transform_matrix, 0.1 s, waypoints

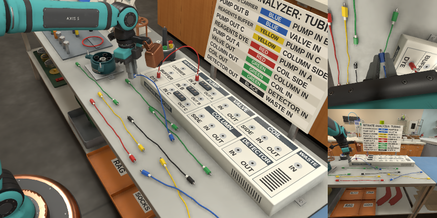R 634 -12 98, 4 -10 -99, 93 36 1, 14. Camera 105 -848 769, 48 59 -65, 78 -63 0
matrix: -0.355 0.934 0.044 0.634 0.929 0.357 -0.100 -0.012 -0.109 0.006 -0.994 0.098; gripper: 0.014

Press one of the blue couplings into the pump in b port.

matrix: -0.451 0.885 0.116 0.639 0.860 0.466 -0.206 -0.035 -0.237 0.007 -0.972 0.106; gripper: 0.000
